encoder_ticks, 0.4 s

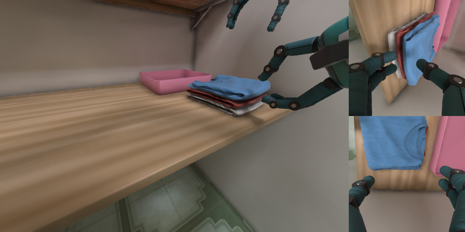R joints 121 55 -73 53 106 -96 -15, 652 -212 1033, 5 21 -98, 73 66 17, 106, tips 0 -62 146, 12 60 147, -12 61 147. L joints 149 -11 -110 77 -97 84 140, 450 -192 891, 77 24 -59, 53 26 80, 31, tips 0 24 145, 12 -24 146, -12 -24 146. Torso joints 400. Base. Head 2 28. Camera 189 3 954, 88 3 -47, 3 -100 0
3422,2678,1215,2654,3256,953,1874,106,0,-62,146,12,60,147,-12,61,147,3743,1920,797,2920,946,3002,3646,31,0,24,145,12,-24,146,-12,-24,146,400,0,0,2048,2070,2367

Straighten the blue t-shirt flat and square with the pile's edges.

3422,2678,1215,2654,3256,953,1874,106,0,-63,146,12,60,147,-12,60,147,3773,1969,827,2997,939,2984,3643,32,0,25,146,12,-23,147,-12,-25,147,400,0,0,2048,2070,2367
